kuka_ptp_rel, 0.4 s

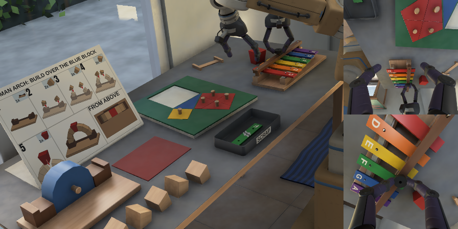R joints 111 3 -109 88 -72 18 146, 406 -87 82, 0 0 -100, 88 47 0, 22, tips 0 -20 145, 0 18 145. L joints 124 41 -109 107 -67 32 -23, 388 207 173, -5 -33 -94, 100 -8 -2, 89, tips 0 53 146, 0 -53 147. Torso joints 380. Base. Camera -365 1478 749, 58 -67 -46, -79 -59 -13

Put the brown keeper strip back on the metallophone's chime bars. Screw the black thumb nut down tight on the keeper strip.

R: PTP_REL {A1 3.69, A2 -1.01, A3 -4.61, A4 0.97, A5 4.96, A6 3.86, A7 -19.45}
R: GRIP(30.8)
R: SET_thumb({thumb_x 0.0, thumb_y -16.4, thumb_z 4.3})
R: SET_index({index_x 0.0, index_y 28.0, index_z 8.4})
L: PTP_REL {A1 0.22, A2 0.13, A3 0.07, A4 0.12, A5 -0.12, A6 0.13, A7 0.02}
L: GRIP(89.6)
SET_torso({t1 -1.2})
